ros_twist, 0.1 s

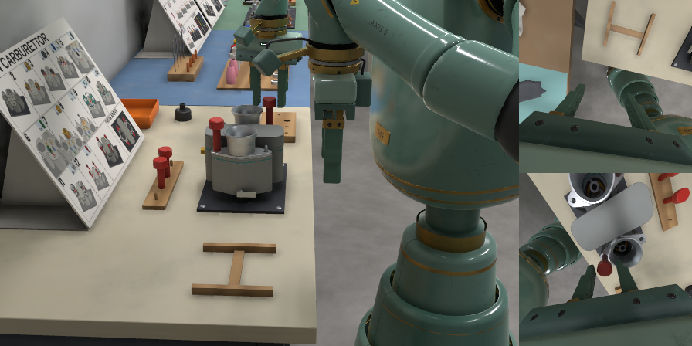R 310 -153 152, 0 0 -100, 86 -51 0, 36. L 325 246 193, 0 0 -100, -28 -96 0, 72. Base. Camera 590 1008 529, -20 -89 -40, -98 22 -1

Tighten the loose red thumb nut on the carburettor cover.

right_twist: {linear: {x: 0.000, y: 0.000, z: 0.000}, angular: {x: 0.00, y: 0.00, z: 0.00}}
right_gripper: {position: 0.036}
left_twist: {linear: {x: 0.000, y: 0.000, z: 0.000}, angular: {x: 0.00, y: 0.00, z: 0.00}}
left_gripper: {position: 0.072}
cmd_vel: {linear: {x: 0.000, y: 0.000}, angular: {z: 0.00}}
